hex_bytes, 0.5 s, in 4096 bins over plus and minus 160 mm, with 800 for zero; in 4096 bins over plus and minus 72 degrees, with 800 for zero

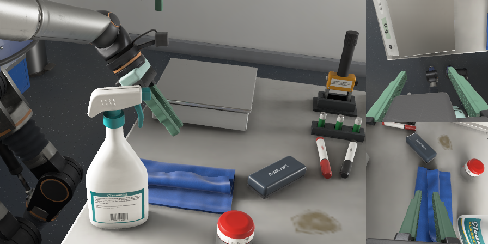R 1 494 761, 60 77 -21, -18 -13 -98, 20. L -32 343 1070, 0 100 0, -23 0 -97, 80. Camera 611, 2 54 84, 100 -3 0

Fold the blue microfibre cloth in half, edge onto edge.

66475DBB37B088785DD32800800800800800800000
